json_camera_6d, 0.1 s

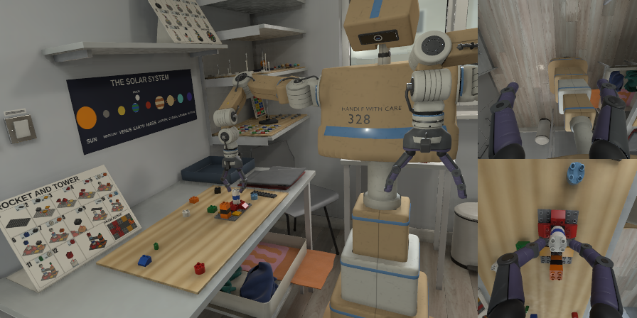R -16 128 1371, 10 96 27, 88 4 -47, 38, tips 0 -28 146, 0 27 147. L 426 70 746, 10 96 27, -88 -4 48, 126, tips 0 75 146, 0 -74 147. Base. Camera 591, -10 -96 -27
{"right": {"position": [-0.016, 0.128, 1.371], "rotation": [0.460, -0.290, 0.839, 0.882, 0.039, -0.470], "gripper": 0.038, "thumb": [0.000, -0.028, 0.146], "index": [0.000, 0.027, 0.147]}, "left": {"position": [0.426, 0.070, 0.746], "rotation": [-0.473, 0.287, -0.833, -0.876, -0.045, 0.481], "gripper": 0.126, "thumb": [0.000, 0.075, 0.146], "index": [0.000, -0.074, 0.147]}, "base": [0.000, 0.000, 0.000]}

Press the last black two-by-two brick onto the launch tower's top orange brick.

{"right": {"position": [-0.026, 0.100, 1.379], "rotation": [0.429, -0.293, 0.854, 0.897, 0.029, -0.441], "gripper": 0.040, "thumb": [0.000, -0.028, 0.146], "index": [0.000, 0.028, 0.147]}, "left": {"position": [0.426, 0.070, 0.746], "rotation": [-0.472, 0.288, -0.833, -0.876, -0.045, 0.481], "gripper": 0.126, "thumb": [0.000, 0.075, 0.146], "index": [0.000, -0.074, 0.147]}, "base": [0.000, 0.000, 0.000]}
